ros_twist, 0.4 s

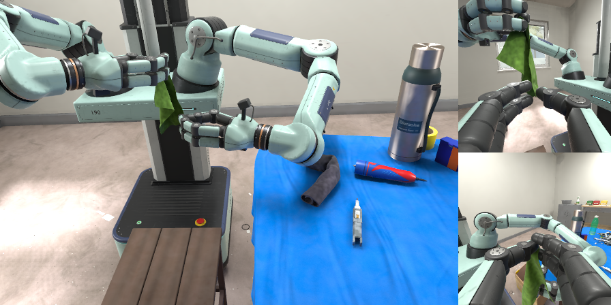R 522 176 1054, -68 72 -14, 73 68 -9, 0, tips 0 -4 175, 15 3 177, -15 5 178. L 512 220 904, -30 -95 9, -95 30 0, 5, tips 0 13 176, 15 -14 178, -15 -14 178. Camera 1281 391 1277, -85 -8 -52, -6 100 -7

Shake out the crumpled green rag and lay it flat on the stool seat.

right_twist: {linear: {x: 0.000, y: 0.000, z: 0.000}, angular: {x: 0.00, y: 0.00, z: 0.00}}
right_gripper: {position: 0.000}
right_thumb: {thumb_x: 0.000, thumb_y: 0.000, thumb_z: 0.000}
right_index: {index_x: 0.000, index_y: 0.000, index_z: 0.000}
right_middle: {middle_x: 0.000, middle_y: 0.000, middle_z: 0.000}
left_twist: {linear: {x: 0.000, y: 0.000, z: 0.000}, angular: {x: 0.00, y: 0.00, z: 0.00}}
left_gripper: {position: 0.000}
left_thumb: {thumb_x: 0.000, thumb_y: -0.009, thumb_z: 0.000}
left_index: {index_x: 0.000, index_y: 0.011, index_z: 0.000}
left_middle: {middle_x: 0.000, middle_y: 0.012, middle_z: 0.000}
